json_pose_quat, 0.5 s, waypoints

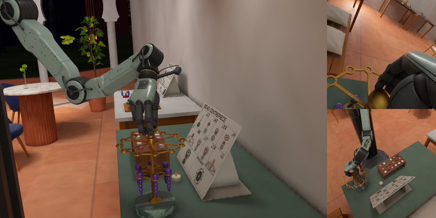R 530 -433 293, 3 -6 -100, -49 -87 3, 38, tips 20 27 148, 31 84 150, 8 84 150, -14 52 67. Camera 400 -1418 594, 17 96 -23, 98 -19 -5
{"arm": {"position": [0.530, -0.433, 0.293], "rotation": [0.023, 0.967, -0.252, 0.024], "gripper": 0.038, "thumb": [0.020, 0.027, 0.148], "index": [0.031, 0.084, 0.150], "middle": [0.008, 0.084, 0.150], "ring": [-0.014, 0.052, 0.067]}}

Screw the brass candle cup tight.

{"arm": {"position": [0.530, -0.433, 0.296], "rotation": [0.022, 0.966, -0.257, 0.021], "gripper": 0.023, "thumb": [0.021, 0.042, 0.146], "index": [0.030, 0.077, 0.149], "middle": [0.008, 0.077, 0.148]}}
